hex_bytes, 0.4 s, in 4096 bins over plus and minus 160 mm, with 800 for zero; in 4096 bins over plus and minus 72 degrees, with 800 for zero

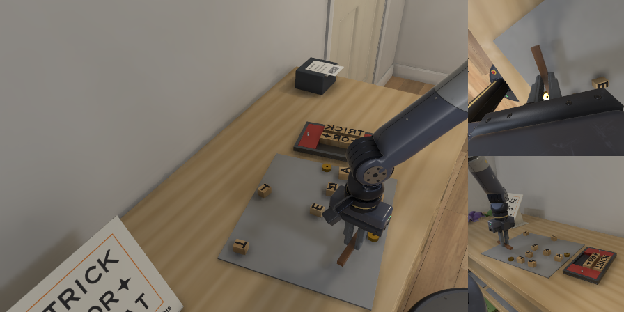R 204 694 542, -1 100 0, -79 -1 61, 13. Camera 1553, -5 63 77, 100 7 0

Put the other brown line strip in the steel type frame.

434A377E67DB807541F07
